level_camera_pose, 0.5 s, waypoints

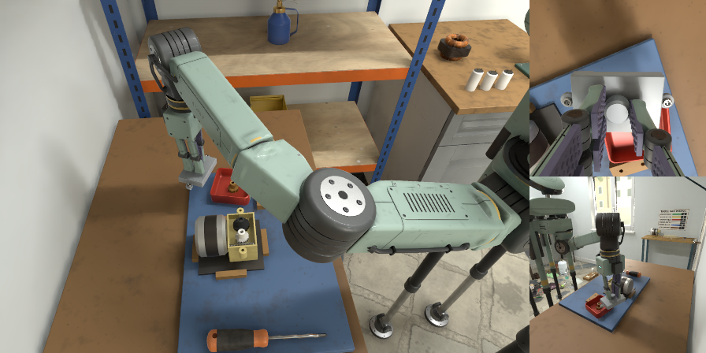R -148 511 529, -1 100 0, 29 0 96, 20. Camera 632, 0 73 69, 100 0 0
R463628382499600500529500596020

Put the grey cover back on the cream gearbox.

R483620353500600500495500600010
